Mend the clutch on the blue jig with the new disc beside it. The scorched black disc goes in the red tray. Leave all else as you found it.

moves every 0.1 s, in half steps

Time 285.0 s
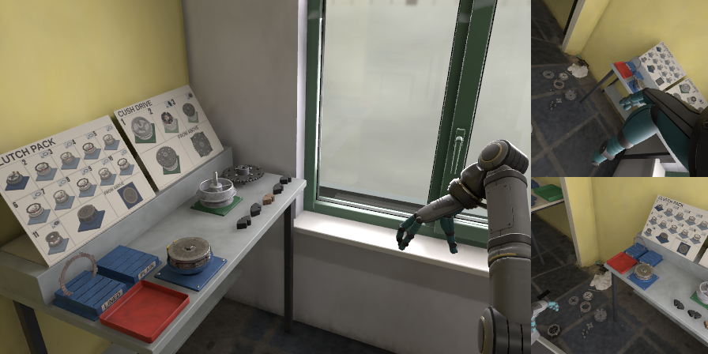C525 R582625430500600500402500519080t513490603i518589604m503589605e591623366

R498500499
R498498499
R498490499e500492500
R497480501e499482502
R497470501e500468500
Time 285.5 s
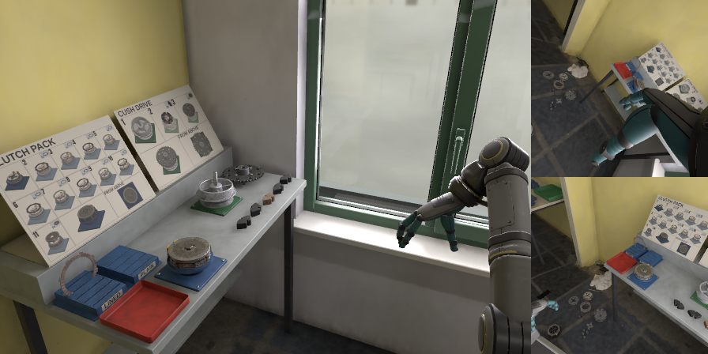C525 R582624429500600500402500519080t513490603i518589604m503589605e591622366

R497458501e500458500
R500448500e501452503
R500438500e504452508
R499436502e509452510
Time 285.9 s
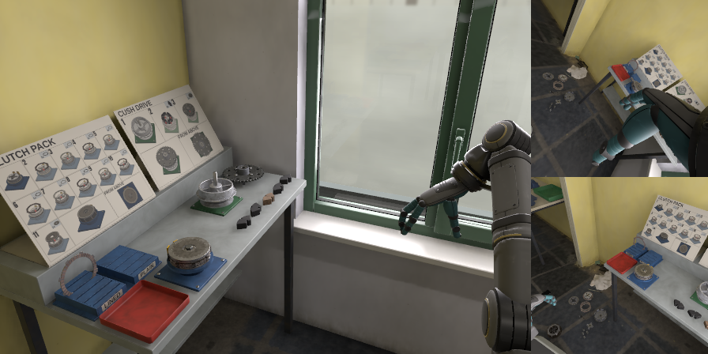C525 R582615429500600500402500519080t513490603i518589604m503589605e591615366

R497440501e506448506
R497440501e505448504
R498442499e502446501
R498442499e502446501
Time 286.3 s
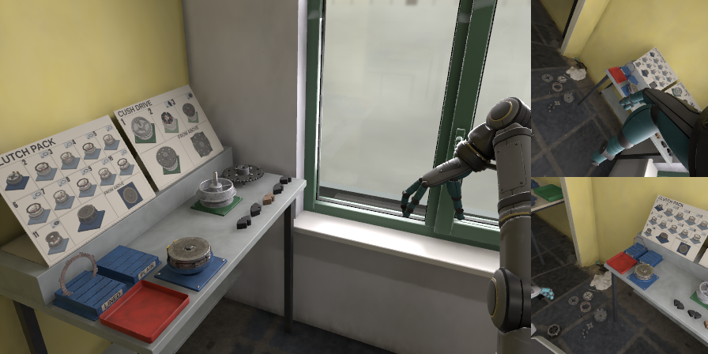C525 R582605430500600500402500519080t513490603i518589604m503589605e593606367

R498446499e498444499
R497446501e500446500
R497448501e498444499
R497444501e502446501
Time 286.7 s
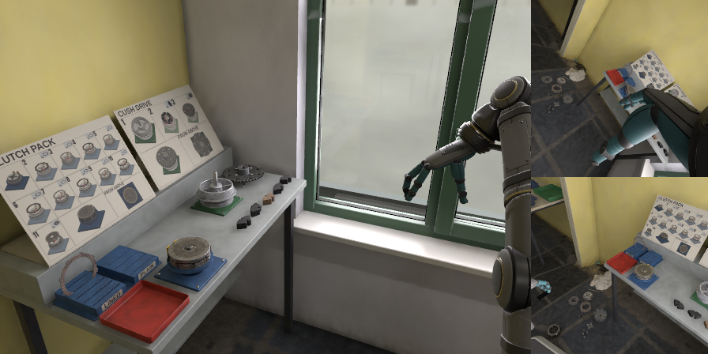C525 R582596430500600500402500519080t513490603i518589604m503589605e593597367

R498446499e498444499
R498446499e496444499
R498446499e498444499
R497442501e504446501
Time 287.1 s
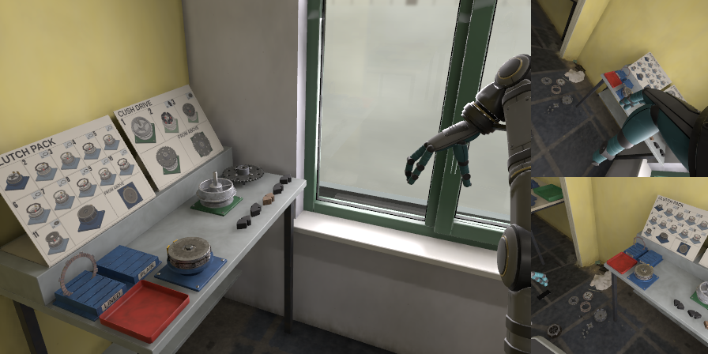C525 R582587429500600500402500519080t513490603i518589604m503589605e592588367

R497444501e500444500
R497444501e498444499
R498446499e496444499
R498444499e500446500
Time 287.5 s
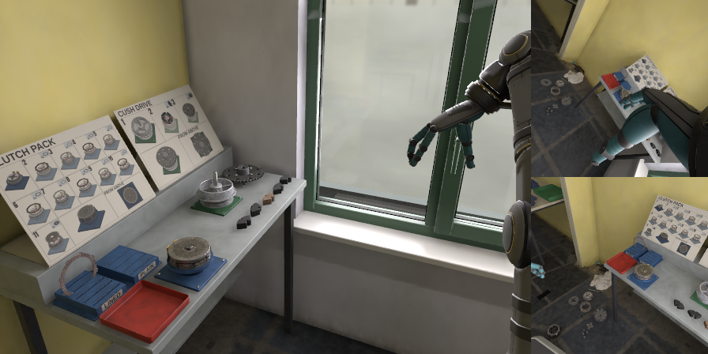C525 R582578430500600500402500519080t513490603i518589604m503589605e592579367

R498444499e504446501
R497446501e500446500
R497446501e498446499
R497446501e498444499
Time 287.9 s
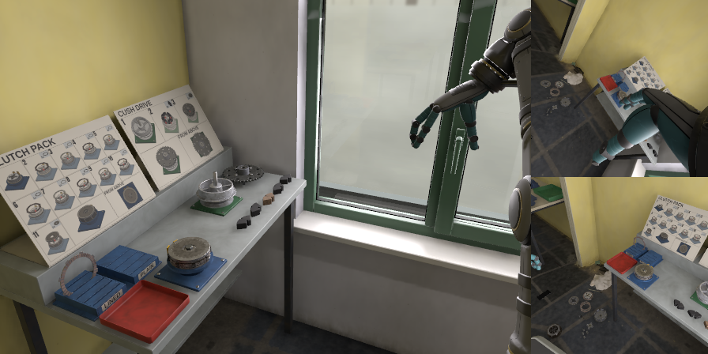C525 R582569430500600500402500519080t513490603i518589604m503589605e592570367

R498444499e498444499
R498446499e498444499
R498450499e495444496
R497458501e493442489
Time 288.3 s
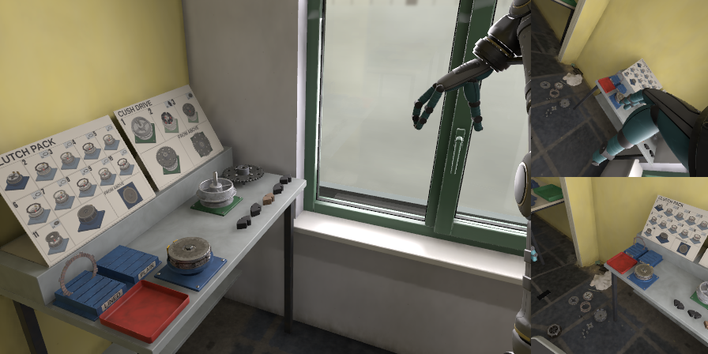C525 R582560430500600500402500519080t513490603i518589604m503589605e592561367

R497468501e493452489
R498480499e496470492
R498490499e499488497
hold
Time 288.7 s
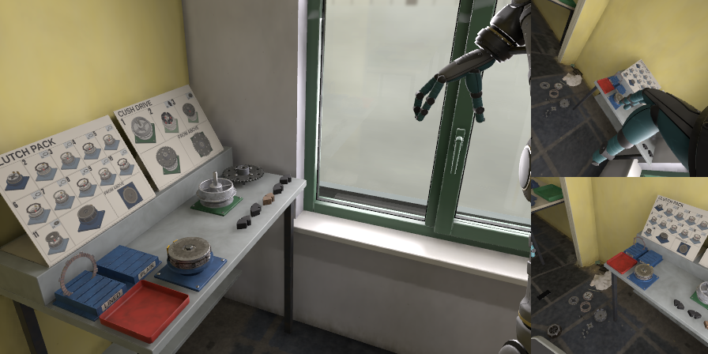C525 R582557430500600500402500519080t513490603i518589604m503589605e591554366

hold
hold
hold
B503496498
B508488494
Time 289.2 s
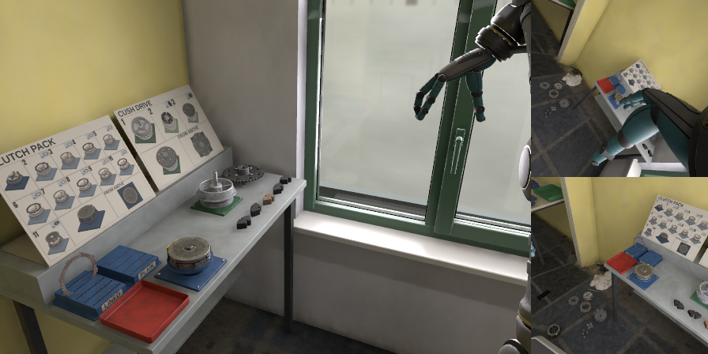C525 R582557430500600500402500519080t513490603i518589604m503589605e591554366

B514478490
B519469486
B524462482
B529455479
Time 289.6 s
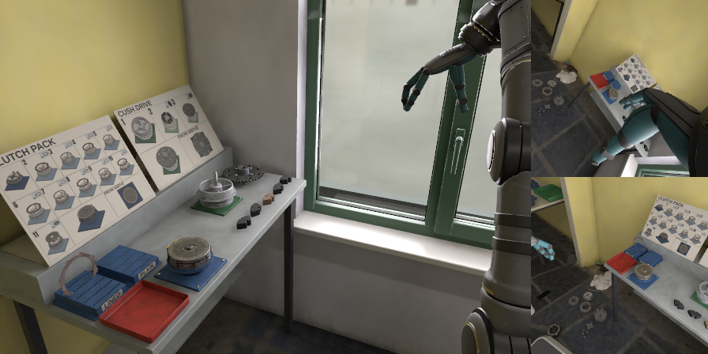C525 R580557446500600500403500524080t513490603i518589604m503589605e587554380

B532449476
B535445474
B536442473
B537441472
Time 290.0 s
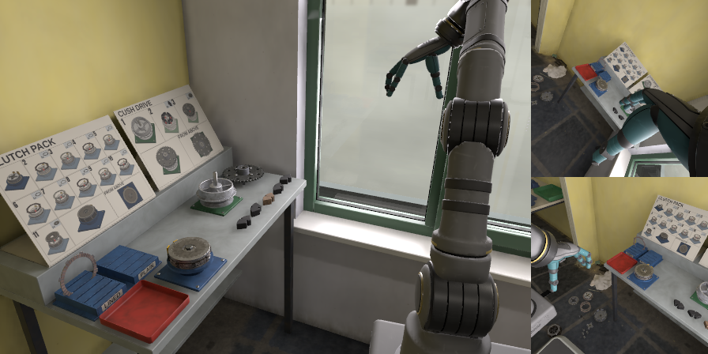C525 R579557473500600500405500531080t513490603i518589604m503589605e581554405

B537440472
B537442473
B535445475
B532450476
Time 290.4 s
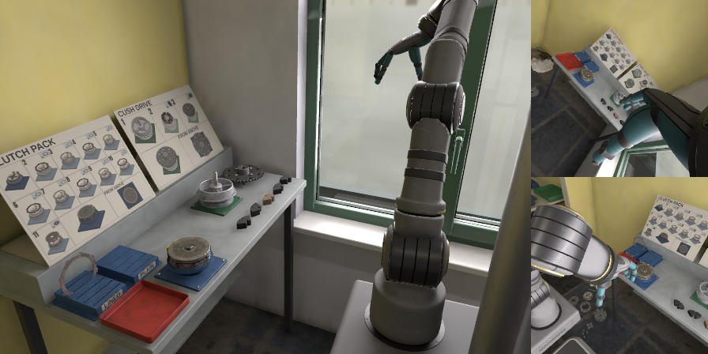C525 R580557501500600500408500538080t513490603i518589604m503589605e577554434

B528455479
B524462482
B519471486
B513480490
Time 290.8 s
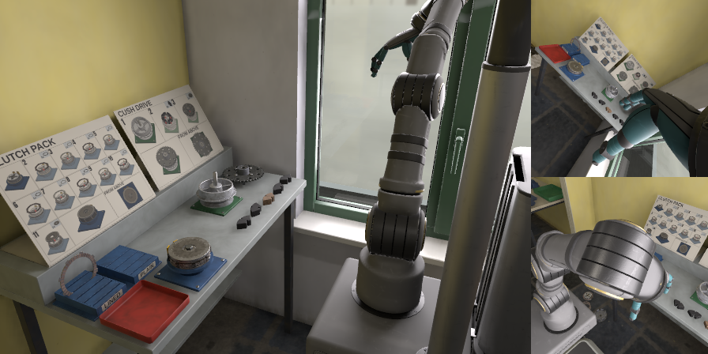C525 R582557519500600500409500543080t513490603i518589604m503589605e575554453

B507488495
B506495498
B514498500
B529497500
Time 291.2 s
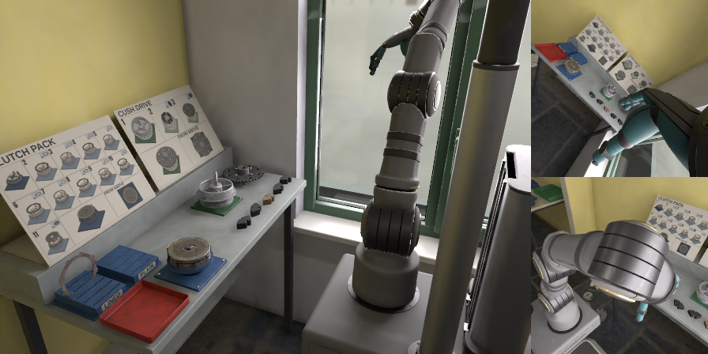C525 R580557522499600500410499543080t513490603i518589604m503589605e573554457

B543494500
B553493500
B556493501
B554493501
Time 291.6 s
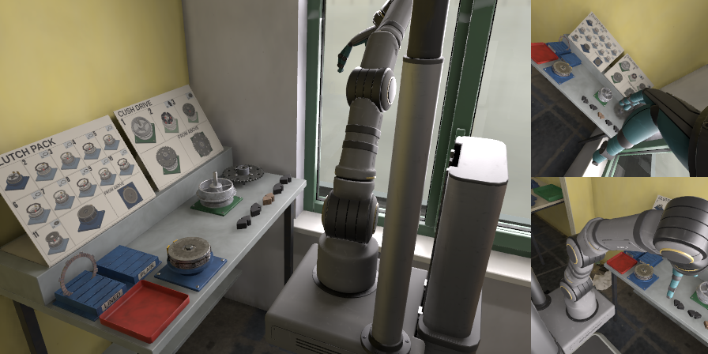C525 R560557534500600500410500543080t513490603i518589604m503589605e556554469

B545494500
B532496500
B516498500
hold
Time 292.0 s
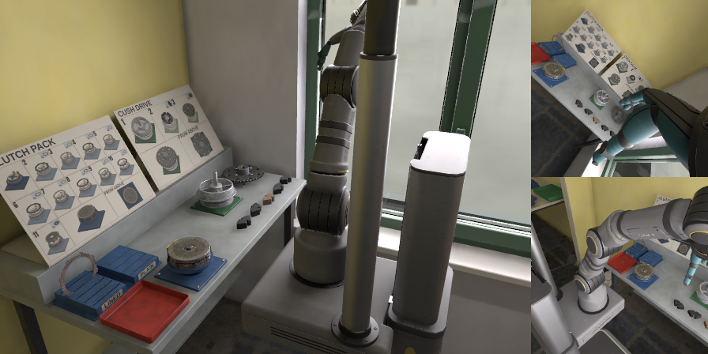C525 R550557541500600500410500543080t513490603i518589604m503589605e544554476

hold
hold
hold
hold
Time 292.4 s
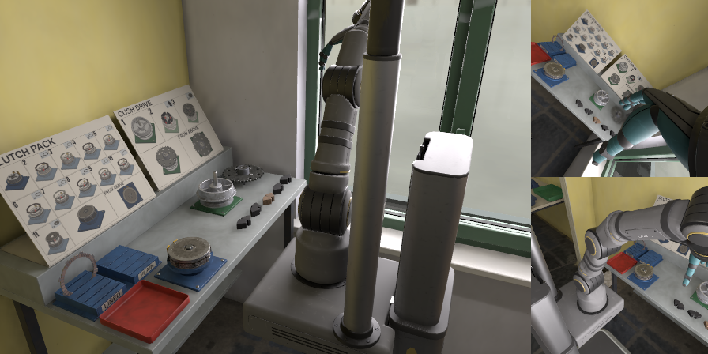C525 R551557540500600500410500543080t513490603i518589604m503589605e544554476

hold
Ri501500500
Ri502500500m501500500
Rm502500500
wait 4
R477514492501494496500t500501500i500496501m500498500
R452532479501488492500t500507501i500490501m500493500
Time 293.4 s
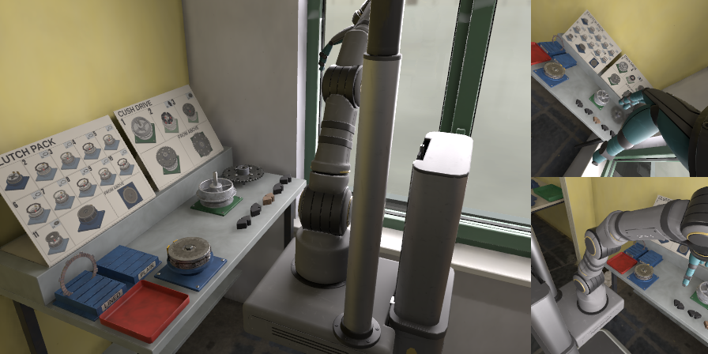C525 R551557540500600500409500543080t513490603i520588605m505589605e544554476

R416558460501478485500t500512501i500486501m500488500
R389578447503472480500t500515501i500488500m500488500
R375592439504466476500t500512500i500489500m500488500
R368596435505464474500t500511500i500489500m500488500
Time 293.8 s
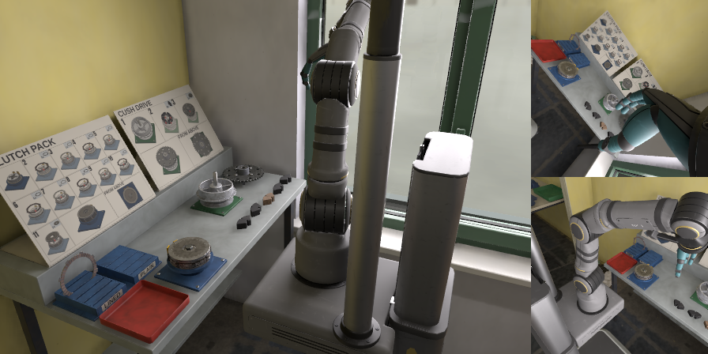C525 R536569533509600502405508529055t513505605i520572606m505575605e535549458

R368598435502464475500t500513500i500489500m500488500
R368598435502464475500t500512500i500488500m500488500
R370598436502464475500t500510500i500494500m500488500
R370598436502464475500t500508500i500494500m500495500
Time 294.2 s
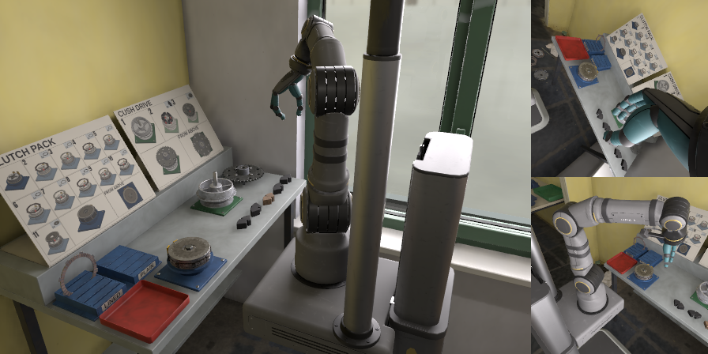C525 R514585522523597507403522510027t513519605i520558606m505559605e533549443

R370598436504464476500t500504500m500495500e492506461
R368598435504466476500t500500499i500498500m500499500e491504478
R367598437503466478500t500506499i500496499m500495499
R370598436502466477500t500502500i500499500m500499500
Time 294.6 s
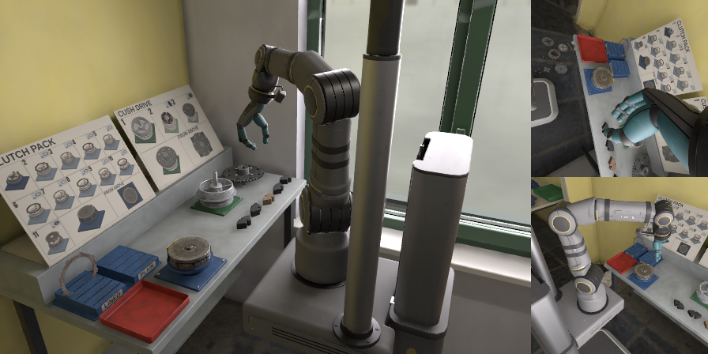C525 R493601512535593515407536491019t513523604i520555605m505555605e531550438

R372598436502466477500t500504499i500497499m500498499
R376594438503466480500t500499500i500501500m500501500
R379590441502468482500
R383588442501470484500
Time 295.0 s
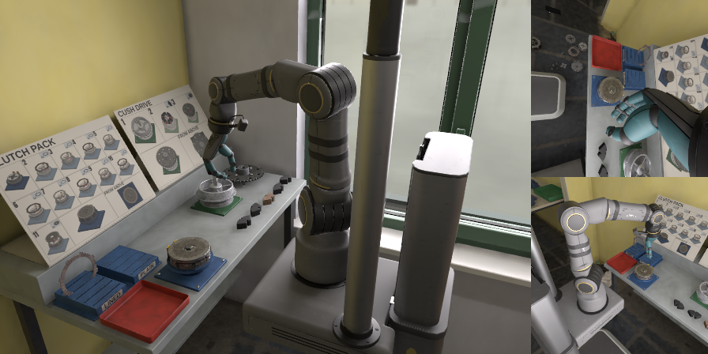C525 R473617501543587524416548475016t513525604i520554605m505554605e529549446

R388584446501474484500
R391580447503476486500
R394578450502478488500
R396576451502478488500
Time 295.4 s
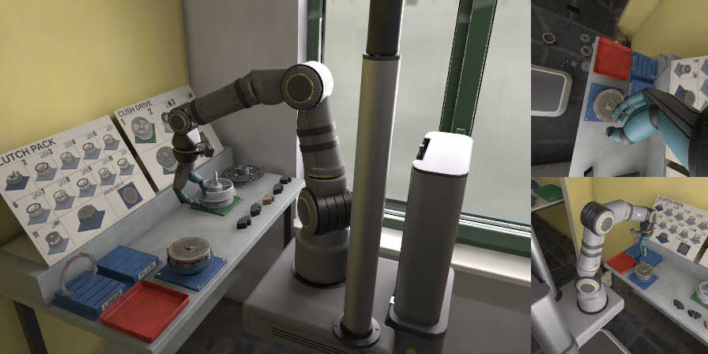C525 R456630492547582532426557464017t513524604i520554605m505555605e521551465

R396578451500478487500
R396578451501478485500
R398580452503480486500
R402578453503480486500
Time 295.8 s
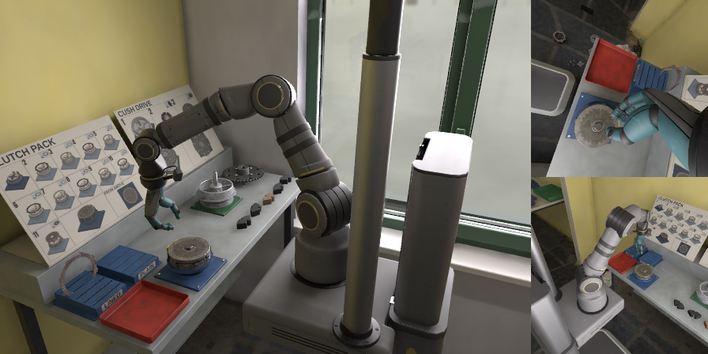C525 R439643484549578539436563455017t513524604i520554605m505555605e504561477

R416568460502484488500
R436554471501486492500
R461534484502492494500
hold
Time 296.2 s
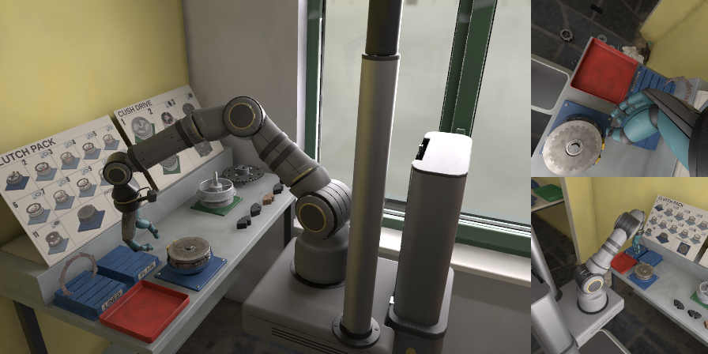C525 R427652478550574544444567451017t513524604i520554605m505555605e489572478

hold
hold
hold
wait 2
R501498504
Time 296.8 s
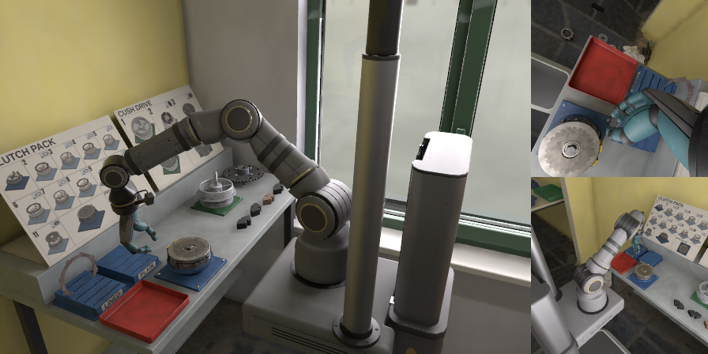C525 R426653478550574545445567451017t513524604i520554605m505555605e488573477

hold
hold
R499498502
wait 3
R511512506t500501500i500499500
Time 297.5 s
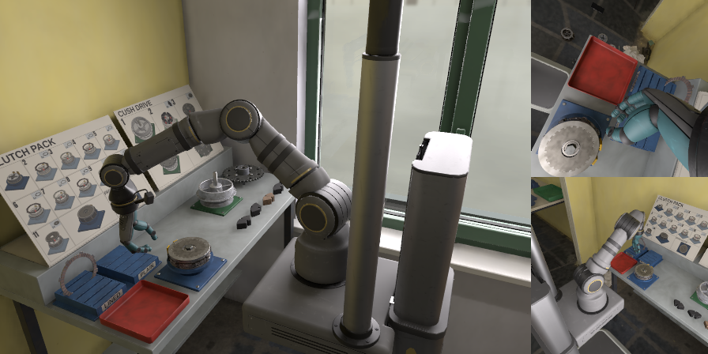C525 R426653478550574545445567451017t513524604i520554605m505555605e488573477

R519524511t501508498i500496499m500496499
R526534516503498499500t500501500i500499500m500499500
R526538516503498497500t501508498i500496499m500496499
R526536516t499497502i500501501m500501501
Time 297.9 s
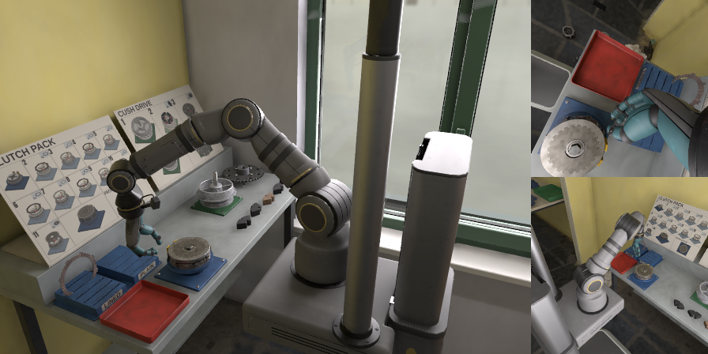C525 R429657480551573546446568451010t513529603i520552605m505552605e489573479

R524534515t500502500i500499500m500498500
R521532514t499496501i500502500m500501500
R517528512i500501500m500501500e504506514
R511522510
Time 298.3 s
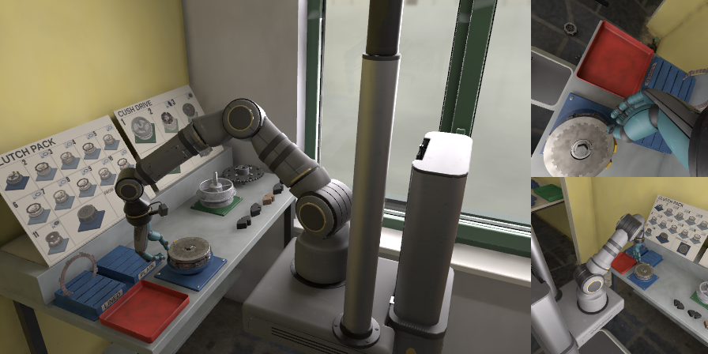C525 R433663482551572546446569451012t513527604i520552605m505552605e490573480

R508516507
R505510504t500499500
hold
hold
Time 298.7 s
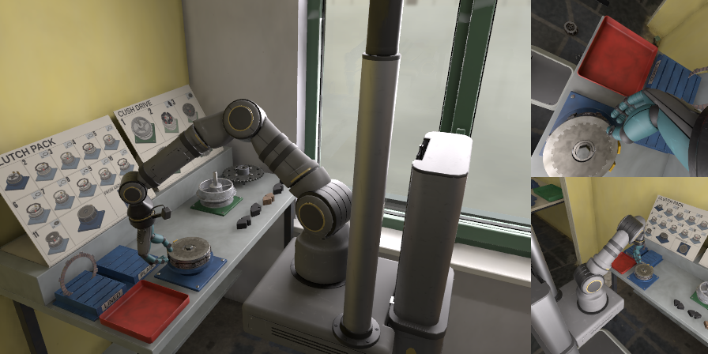C525 R434665483551573546446569451014t513526604i520553605m505553605e490574481

hold
R506504506501500498500
R511508510
R513508511
R511504510
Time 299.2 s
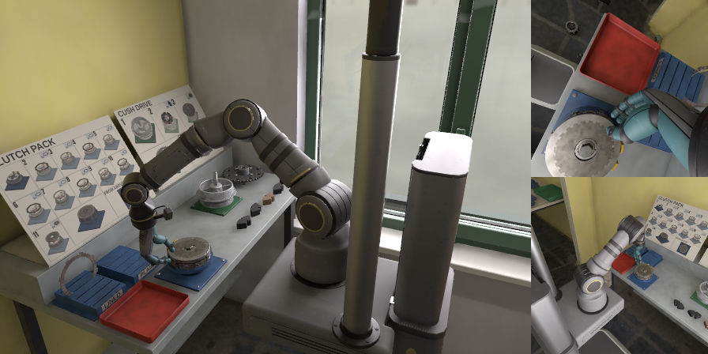C525 R435666484552572546447569452014t513526604i520553605m505553605e490574482

R510500508
R508500507
R506496506
R505494504
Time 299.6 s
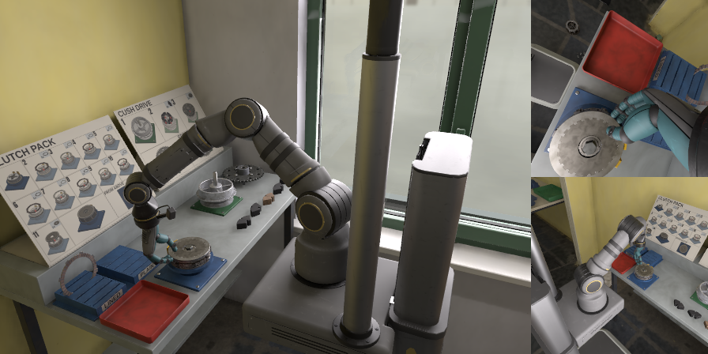C525 R437666485552572546447569452015t513526604i520553605m505553605e491574482

R503492503
R503490503
R503490503
R501488503m500498500
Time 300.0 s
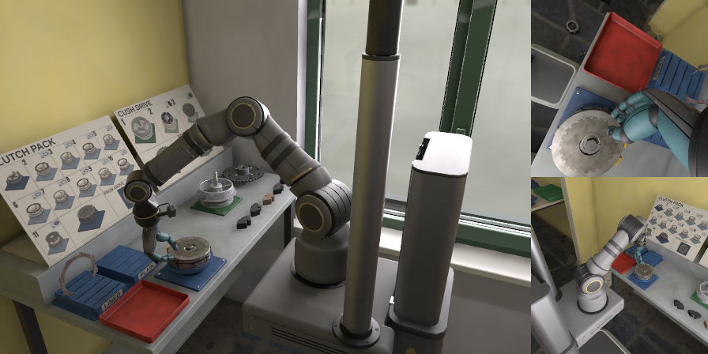C525 R437665486552572546447569452016t513526604i520553605m505555606e492573482

R501488503m500497500
R501490503
R503492503m500497499
R505496504
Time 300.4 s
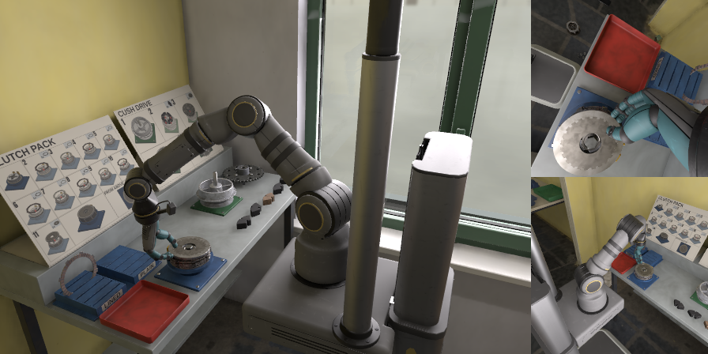C525 R437663486552572546447569452015t513526604i520553605m505555606e493572482

R504500506m500497498
R502504505m500496498
R501506503m500497499
R500508500m500497499
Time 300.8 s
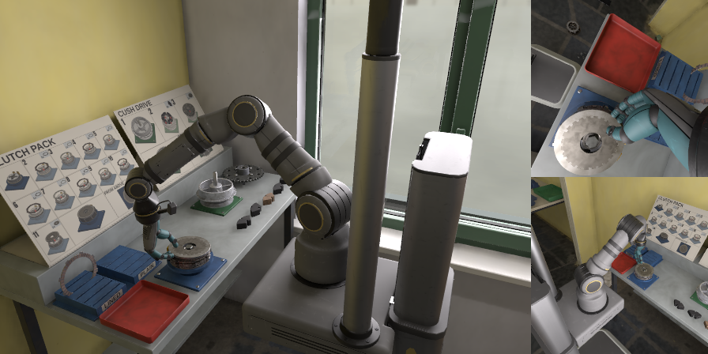C525 R437664486552572546447569452014t513526604i520553605m506553605e493572482

R499508497
R497508497
R495508496
R495506496m500499500
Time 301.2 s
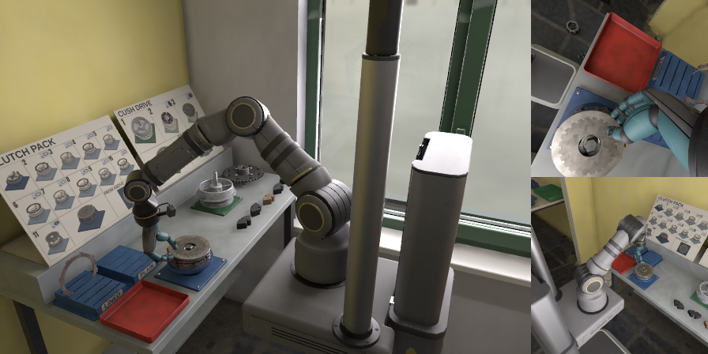C525 R437665485552572546447569452014t513526604i520553605m506551604e492573482

hold
Rm500501501
R498500499m500502501
hold
hold
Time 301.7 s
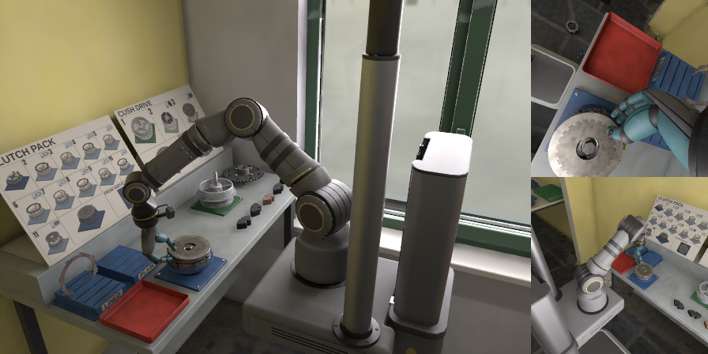C525 R436666485552572546447569452014t513526604i520553605m506553605e491574482

hold
R501500503506500496500
R503502503510500491500
R503502503517500483500
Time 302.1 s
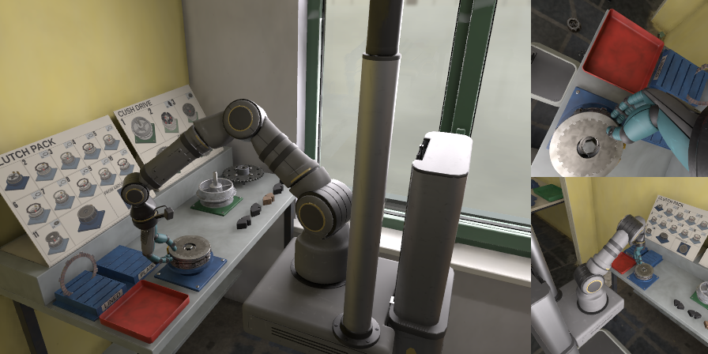C525 R436666485554569549449573454014t513526604i520553605m506553605e490574481

R505500504521500476500
R505498504521500476500
R506496506517500481500
R509496510
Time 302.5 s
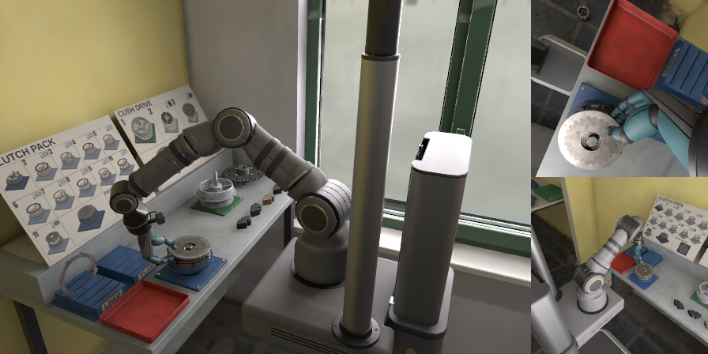C525 R437665485561556555458583462016t513526604i520555606m506554606e485577477

R512496513506500494500
R516496516i500496499
R517496517504500495500
R519496519505500493500i499493499
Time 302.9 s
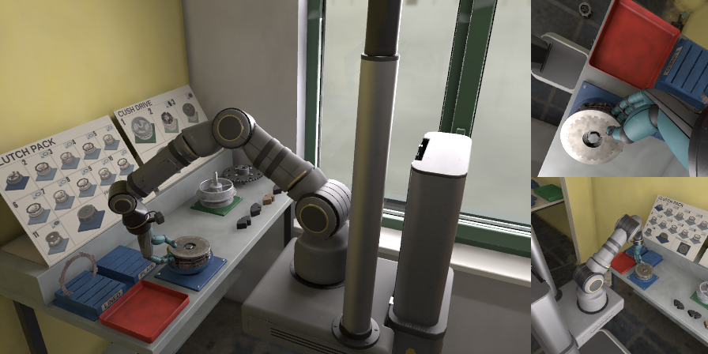C525 R437664486562555556459584463018t513526604i521560606m506554606e485577477

R521494520507500492500i499491498
R522492521510500489500i499488498
R524490523512500485500i499485497
R524490523515500482500i498482496
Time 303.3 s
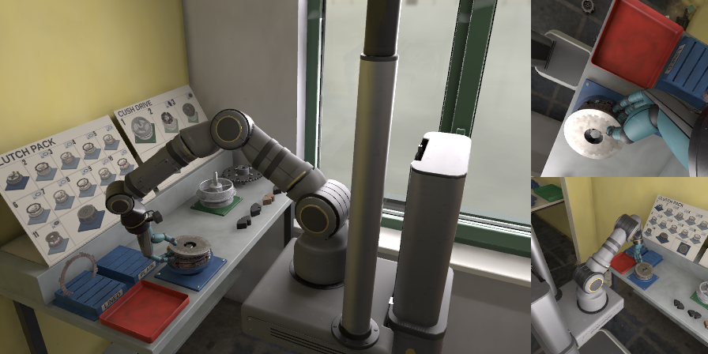C525 R437662486564550558463587466022t513526604i522566607m506554606e484577476

R526490522515500480500i497478495
R526492522514500484500i497473494
Ri496469493m500499499
Ri496465491
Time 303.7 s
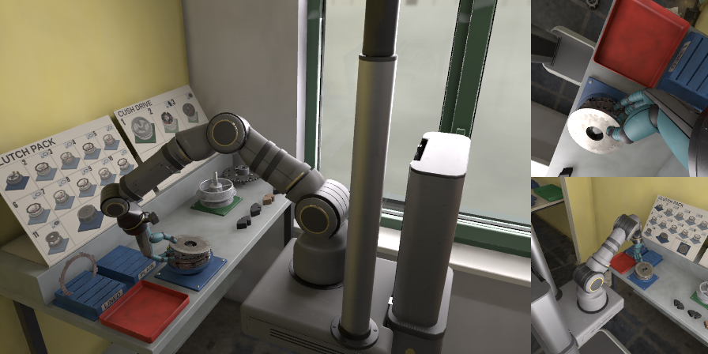C525 R437661486566545560467590470024t513525604i522571607m506554605e482579474

Ri495462489
Ri494459488
Ri492457486
Ri492457484
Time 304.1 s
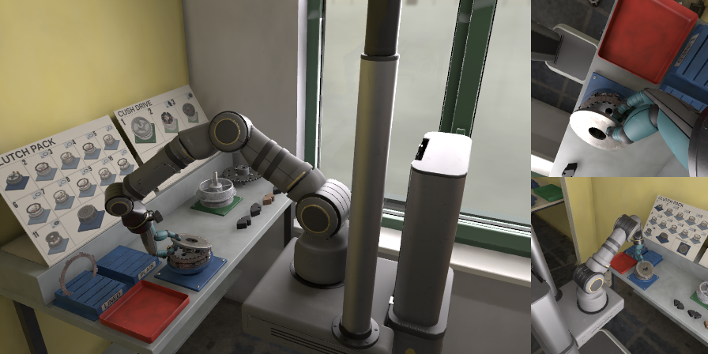C525 R441661489567542561468591472009t512523605i518536599m506553605e483578475

Ri498492495
R499500497501500496500i500499499
R500498500501500496500t501503499i502509505m500497500
R501496503505500493500t501511497i502510506m500497499
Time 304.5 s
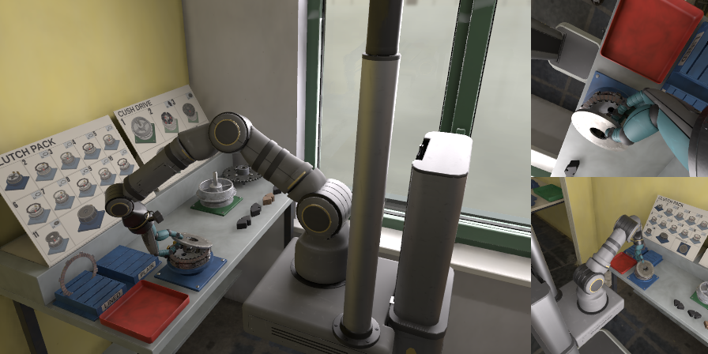C525 R441661489568540561471592473010t512523604i519539601m506552605e483579474

R501496503510500491500t502521493i500503502m499492496
R501496503510500489500t504530486i498494497m499488493
R502494501510500489500t503523489i497490495m499490495
R502494501507500492500t503519491i497487494m499491496
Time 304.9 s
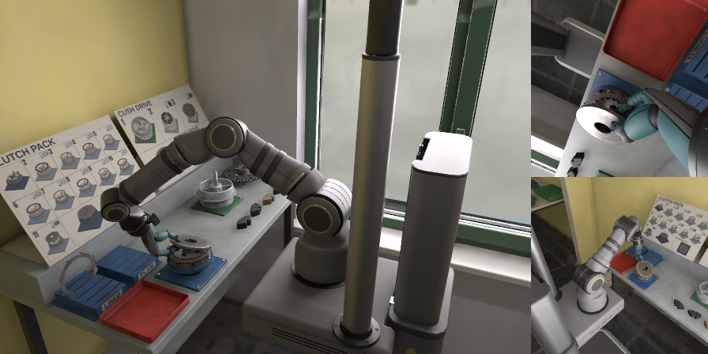C525 R441660489570532563476595478000t512535601i518545603m505547603e481581473

Rt503517493i498486494
Rt504516493
Rt504514494i501490496m501493497
R499500502t504511496i502493497m501495498
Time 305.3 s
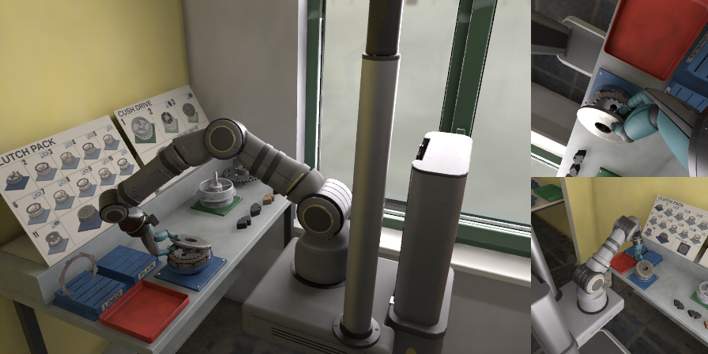C525 R441660489571531564477595479000t512534602i517544604m505546603e480581472

Rt503507498i502495498m501498499
Rt502505499i500494498
Rt502512495i498491496m499495497
Rt502514495i498490496m499494497
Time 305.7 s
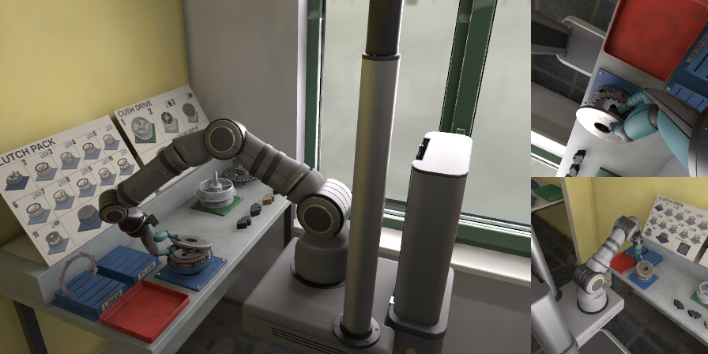C525 R441660489571531564477595479000t512533603i519544604m505547603e480582472

Rt502516494i498489496m499492497
Rt502515494i497489495
R502500501504500495500
R502500501510500491500
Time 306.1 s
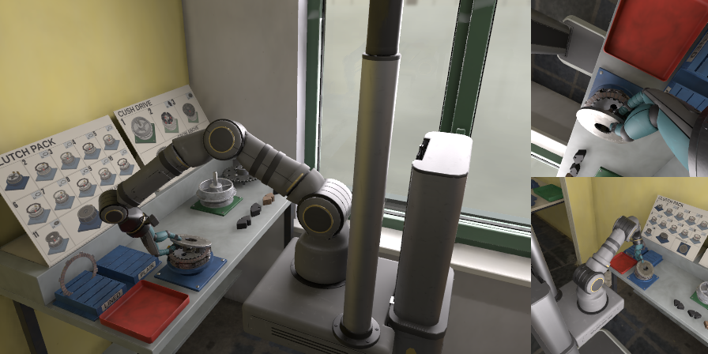C525 R441660489571529564479596480000t511533603i516543604m504545604e480582472

R500500500514500484500t504515494i500488495
R499498502520500479500
R499494502521500478500
R500488500517500481500t502517493i495493496
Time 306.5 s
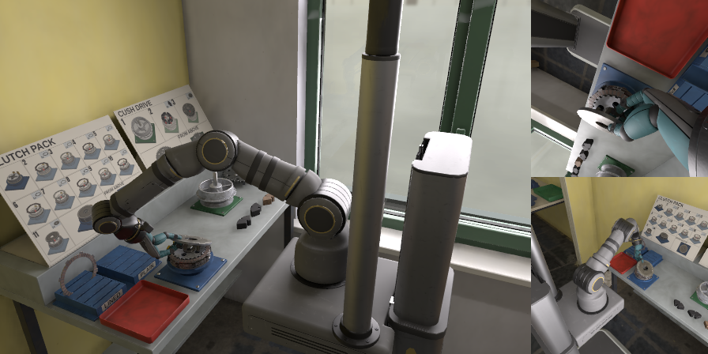C525 R441659490574515566489599490000t513531604i522541604m504545604e476587469

R500480500513500486500
R500476500511500487500
R500474500510500489500t503517493i497490495
R502470501508500488500
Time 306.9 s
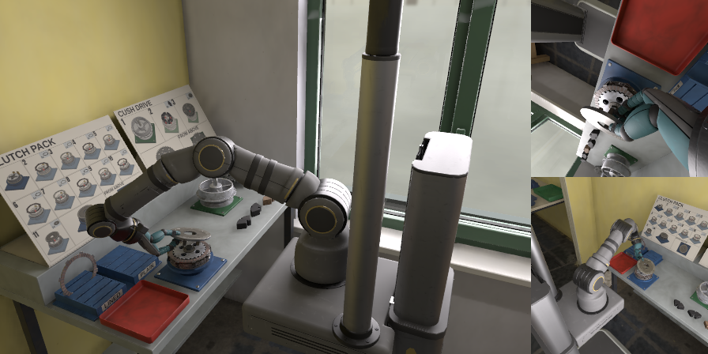C525 R441655489574505567496600497000t511532603i518543604m504545604e474589467

R502474501
hold
R500492500503500499500
hold
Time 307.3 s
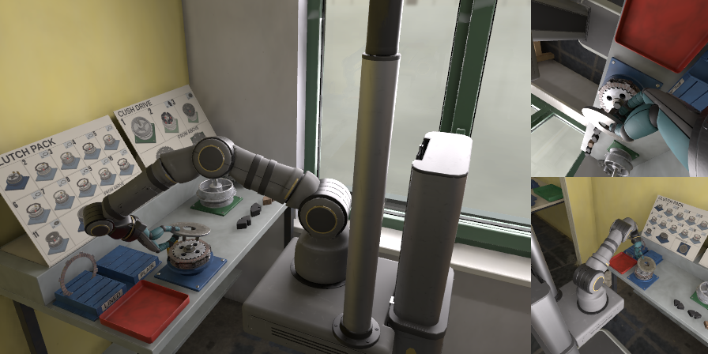C525 R441652489574502567499600499000t511532603i517543604m504545603e474589466

hold
Ri500488494m501495497
R502500507500498500500
R498500523500492500500
